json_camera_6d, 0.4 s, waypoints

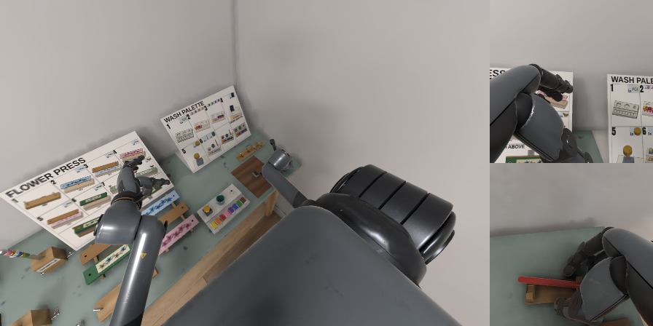R 175 2 901, -32 21 92, 94 -6 34, 17, tips 17 23 123, 26 70 125, 6 44 75, -13 40 67. L -306 28 561, 24 -18 95, 79 60 -8, 96, tips 17 13 122, 29 -106 123, 6 -107 125, -18 -107 121. Base. Camera 1535, 0 -61 -79
{"right": {"position": [0.175, 0.002, 0.901], "rotation": [-0.123, -0.977, 0.177, 0.940, -0.057, 0.337], "gripper": 0.017, "thumb": [0.017, 0.023, 0.123], "index": [0.026, 0.070, 0.125], "middle": [0.006, 0.044, 0.075], "ring": [-0.013, 0.040, 0.067]}, "left": {"position": [-0.306, 0.028, 0.561], "rotation": [0.561, -0.776, -0.288, 0.793, 0.604, -0.082], "gripper": 0.096, "thumb": [0.017, 0.013, 0.122], "index": [0.029, -0.106, 0.123], "middle": [0.006, -0.107, 0.125], "ring": [-0.018, -0.107, 0.121]}, "base": [0.000, 0.000, 0.000]}

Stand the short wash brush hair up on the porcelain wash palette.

{"right": {"position": [0.175, 0.000, 0.898], "rotation": [-0.122, -0.976, 0.178, 0.939, -0.056, 0.340], "gripper": 0.009, "thumb": [0.017, 0.028, 0.123], "index": [0.025, 0.063, 0.125], "middle": [0.006, 0.043, 0.074], "ring": [-0.013, 0.040, 0.067]}, "left": {"position": [-0.306, 0.028, 0.561], "rotation": [0.562, -0.776, -0.288, 0.793, 0.604, -0.082], "gripper": 0.096, "thumb": [0.017, 0.013, 0.122], "index": [0.029, -0.106, 0.124], "middle": [0.006, -0.107, 0.125], "ring": [-0.018, -0.107, 0.121]}, "base": [0.000, 0.000, 0.000]}
